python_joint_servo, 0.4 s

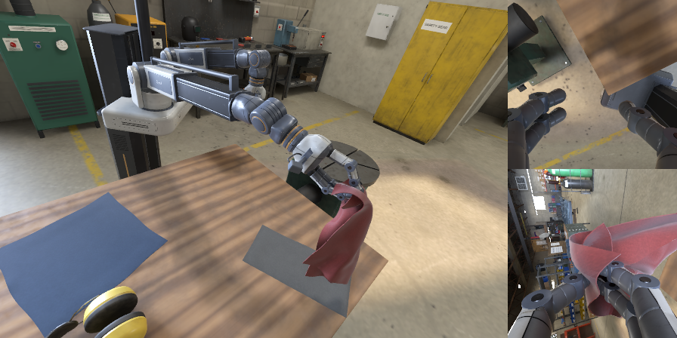R joints 45 99 267 24 -30 155, 726 -776 316, 80 -51 -31, -26 17 -95, 0, tips 0 -7 146, 12 6 147, -12 4 148. L joints -39 103 154 0 -103 52, 483 -185 172, 0 0 -100, -97 -23 0, 58, tips 0 38 146, 12 -37 147, -12 -37 146. Torso joints 656. Camera 500 -1153 609, 3 80 -60, 99 7 14
right.servo_j([0.785, 1.729, 0.267, 0.422, -0.518, 2.703])
right.gripper.move(0.000)
right.move_thumb(0.000, -0.007, 0.146)
right.move_index(0.012, 0.006, 0.147)
right.move_middle(-0.012, 0.004, 0.148)
left.servo_j([-0.684, 1.802, 0.154, 0.004, -1.803, 0.915])
left.gripper.move(0.058)
left.move_thumb(0.000, 0.038, 0.146)
left.move_index(0.012, -0.037, 0.147)
left.move_middle(-0.012, -0.037, 0.146)
torso.move(0.656)

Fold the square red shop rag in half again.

right.move_thumb(0.000, 0.006, 0.140)
right.move_index(0.012, -0.004, 0.143)
right.move_middle(-0.012, -0.007, 0.143)
left.gripper.move(0.059)
left.move_thumb(0.000, 0.039, 0.146)
left.move_middle(-0.012, -0.037, 0.147)
